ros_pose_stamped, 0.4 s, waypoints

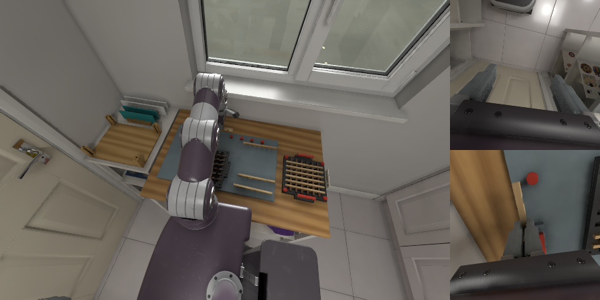R 89 -699 71, 0 -1 -100, 4 100 -1, 8. L 383 156 204, 0 0 -100, 0 100 0, 94. Base. Head -80 58. Camera -47 -72 845, 9 -52 -85, -98 -18 0
right_pose: {position: {x: 0.0890, y: -0.6990, z: 0.0714}, orientation: {x: -0.021, y: -1.000, z: 0.006, w: 0.000}}
right_gripper: {position: 0.0080}
left_pose: {position: {x: 0.3829, y: 0.1563, z: 0.2044}, orientation: {x: 0.000, y: -1.000, z: -0.001, w: 0.001}}
left_gripper: {position: 0.0940}
base: {forward: 0.0000, left: 0.0000, turn_left: 0.000}
head: {pan: -1.394, tilt: 1.010}

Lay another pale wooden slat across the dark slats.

right_pose: {position: {x: 0.1015, y: -0.6350, z: 0.0943}, orientation: {x: -0.213, y: -0.977, z: -0.001, w: -0.001}}
right_gripper: {position: 0.0000}
left_pose: {position: {x: 0.3828, y: 0.1570, z: 0.2042}, orientation: {x: 0.000, y: -1.000, z: 0.000, w: 0.001}}
base: {forward: 0.0000, left: 0.0001, turn_left: 0.000}
